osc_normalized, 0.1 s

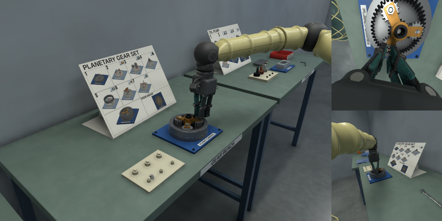R 706 -168 81, 0 0 -100, 94 -33 0, 12. Base. Camera 292 634 530, 53 -72 -44, -81 -59 0

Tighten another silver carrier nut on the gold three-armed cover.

[-0.018, 0.014, 0.000, 0.002, 0.000, -0.291, 1.00, 0.000, 0.000, 0.000]
